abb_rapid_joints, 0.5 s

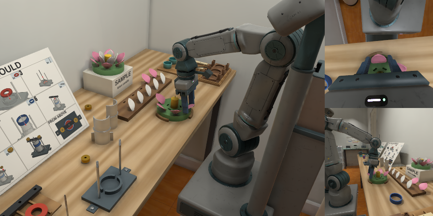R joints 28 -18 18 133 3 74 163, 275 -29 45, -18 -1 -98, -8 100 0, 51. Torso joints 260. Camera -120 901 649, 41 -75 -52, -86 -51 6
MoveAbsJ [28.3,-17.8,17.9,132.9,2.6,74.4,162.9], vmax, fine, tool0;
g_MoveTo 51.0;
Set_torso [259.8];

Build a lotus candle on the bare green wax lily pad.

MoveAbsJ [27.8,-19.8,16.9,127.5,2.3,81.6,160.1], vmax, fine, tool0;
